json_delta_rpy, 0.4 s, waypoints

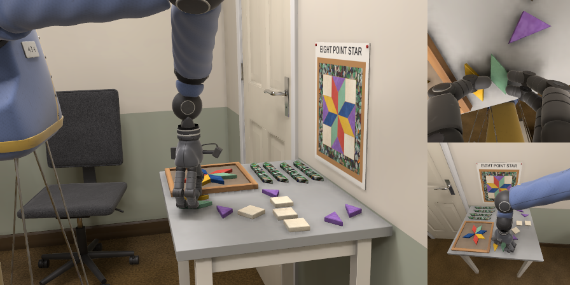R 545 -116 11, 0 1 -100, -29 -96 -1, 27, tips 0 -25 158, 15 25 161, -15 24 161. Base. Camera 536 -1298 446, 6 97 -22, 100 -7 -4

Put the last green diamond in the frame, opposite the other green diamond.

{"arm": {"position": {"x": 0.6, "y": -2.0, "z": 8.6}, "rotation": {"roll": -0.3, "pitch": 0.1, "yaw": 0.1}, "grip": 0.08, "thumb": {"thumb_x": 0.0, "thumb_y": 4.3, "thumb_z": -2.2}, "index": {"index_x": 0.0, "index_y": -3.9, "index_z": -2.4}, "middle": {"middle_x": 0.0, "middle_y": -3.9, "middle_z": -2.4}}}
